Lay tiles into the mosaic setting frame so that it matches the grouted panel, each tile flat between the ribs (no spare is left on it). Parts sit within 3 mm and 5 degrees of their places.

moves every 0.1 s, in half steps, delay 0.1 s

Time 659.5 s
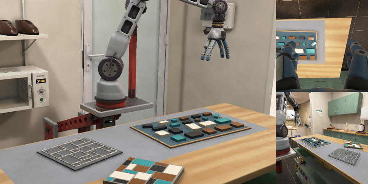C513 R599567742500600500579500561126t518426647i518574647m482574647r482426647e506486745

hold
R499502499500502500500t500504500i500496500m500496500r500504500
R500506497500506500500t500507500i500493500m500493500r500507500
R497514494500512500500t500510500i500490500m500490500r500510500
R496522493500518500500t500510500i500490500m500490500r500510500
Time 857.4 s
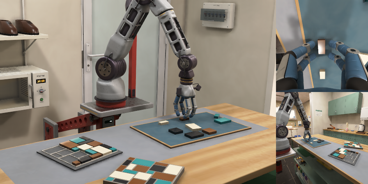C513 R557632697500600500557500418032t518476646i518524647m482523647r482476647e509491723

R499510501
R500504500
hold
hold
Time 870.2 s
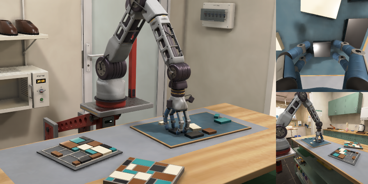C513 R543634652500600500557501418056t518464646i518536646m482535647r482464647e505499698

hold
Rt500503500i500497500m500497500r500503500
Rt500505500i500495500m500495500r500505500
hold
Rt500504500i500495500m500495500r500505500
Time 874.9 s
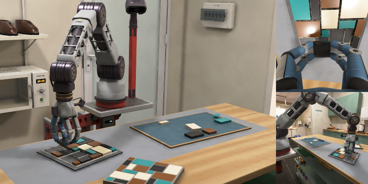C513 R434627586500600500575500434041t518471646i518528646m482528646r482471646e449516666

R500516500
R500514500
R501514501
R501514501
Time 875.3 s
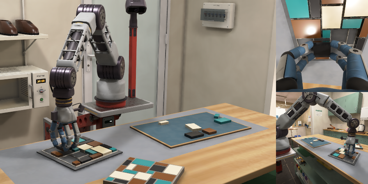C513 R434630586500600500575500434041t518471646i518528646m482528646r482471646e449517665

R500510500
R500508500
hold
hold
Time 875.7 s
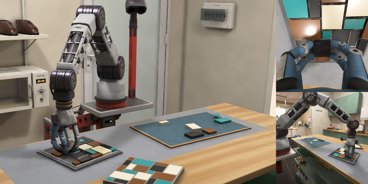C513 R434632587500600500575500434041t518471646i518528646m482528646r482471646e449518664

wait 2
R500502500
hold
R500504500
R500504500
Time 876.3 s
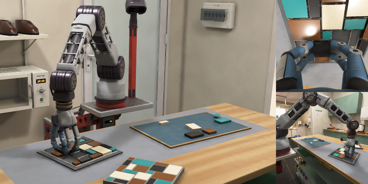C513 R434633587500600500575500434041t518471646i518528646m482528646r482471646e449518664

R500504500
R500502500
hold
hold
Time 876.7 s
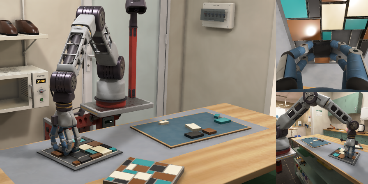C513 R434634587500600500575500434041t518471646i518528646m482528646r482471646e449519664

hold
Rt500505499i500492499m500492499r500508499
Rt500501500i500499500m500499500r500501500
Rt500499500i500501500m500501500r500499500
hold
Rt500499500i500501500m500501500r500499500
Rt500499500r500499500
Rt500496500i500504500m500504500r500496500
hold
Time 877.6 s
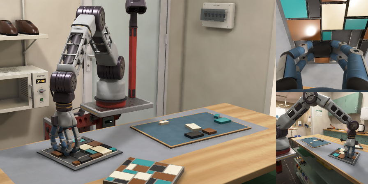C513 R434634587500600500575500434045t518469646i518530646m482530647r482469647e449519664

Rm500504500
Ri500502500r500498500
hold
Rt500499500
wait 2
R500492500t500499500i500502500m500502500r500499500
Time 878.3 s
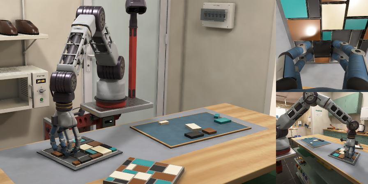C513 R434634587500600500575500434053t518465646i518534646m482534646r482465647e449519664

R500482500
R500466500
R503458500r500499500
R519454512500496500500
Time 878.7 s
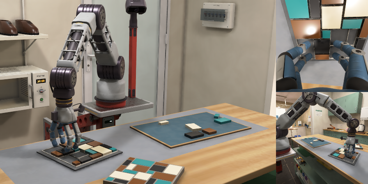C513 R434627587500600500575500433055t518464646i518536646m482536646r482465646e449516666

R542458524500490500500
R565474540500484500500
R582492549500480500500
R590500555501478501500
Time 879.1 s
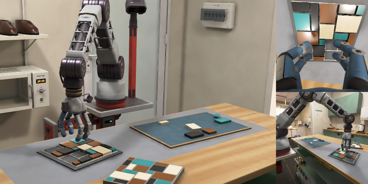C513 R447622594500600499581500442056t518464646i518536646m482536646r482464646e456507673

R590500555501478501500
R592498554501478499500
R590498555501478499500
R589500554501478499500
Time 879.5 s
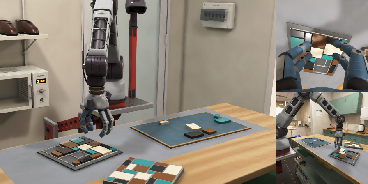C513 R466621606499600500590500456056t518464646i518536646m482536646r482464646e466501681

R589502554501478499500
R589500554500478500500
R589500554500478500500
R589500554501478499500
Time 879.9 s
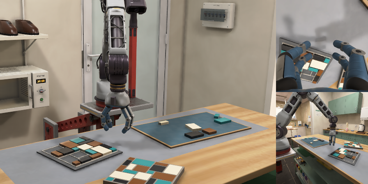C513 R483621616499600500595501469056t518464646i518536646m482536646r482464646e472497686

R589500554501478499500
R589500557501478499500
R590500555501478499500
R590500555499478499500
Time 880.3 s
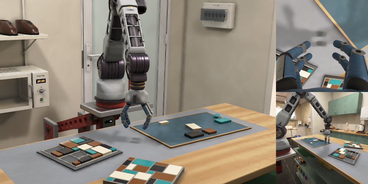C513 R504622630499600500599501487056t518464646i518536646m482536646r482464646e483493694

R590502555499478499500
R590500555501478499500
R590498552501478499500
R590498552501478499500
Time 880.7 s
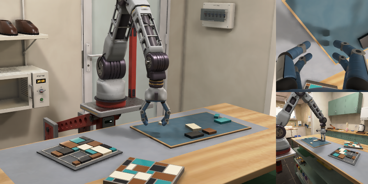C513 R524622641500600500600500504056t518464646i518536646m482536646r482464646e491492700

R592502554501478499500
R590502555500478500500
R590500555500478500500
R589498554501478499500
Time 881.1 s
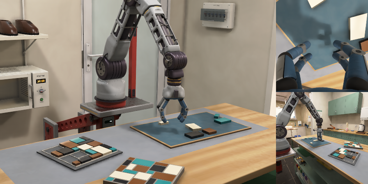C513 R541622652499600499598501518056t518464646i518536646m482536646r482464646e498493704

R587500552501478499500
R586504551501478499500
R578514548501480499500
R551532531500488500500
